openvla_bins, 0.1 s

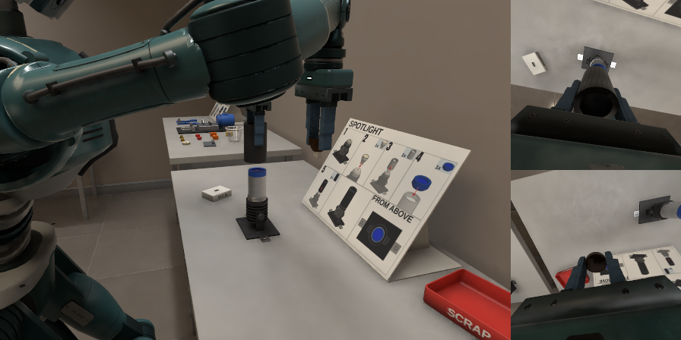R 111 -52 584, 0 95 30, -33 -28 90, 34. L -1 -80 825, 0 95 30, 28 29 -92, 56. Base. Camera 419, 0 -95 -30

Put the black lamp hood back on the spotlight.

128 128 128 128 128 128 65 129 132 129 128 128 128 107 128 128 128
